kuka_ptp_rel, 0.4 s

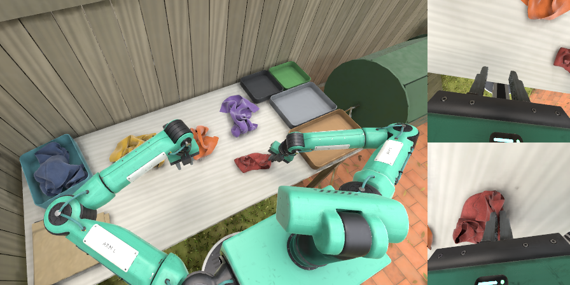R joints 64 73 -91 130 -120 61 -63, 436 -297 54, 22 16 -96, -78 -56 -27, 5. L joints 91 39 -82 117 -85 97 -102, 492 131 265, 0 0 -100, 0 -100 0, 40. Torso joints 657. Base. Camera 87 221 1067, 47 -25 -85, -44 -90 2

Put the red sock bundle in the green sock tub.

R: PTP_REL {A1 1.66, A2 -2.08, A3 0.30, A4 -1.12, A5 3.37, A6 3.16, A7 -3.47}
R: GRIP(4.1)
L: PTP_REL {A1 -0.06, A2 0.03, A3 -0.02, A4 -0.12, A5 -0.03, A6 -0.03, A7 -0.15}
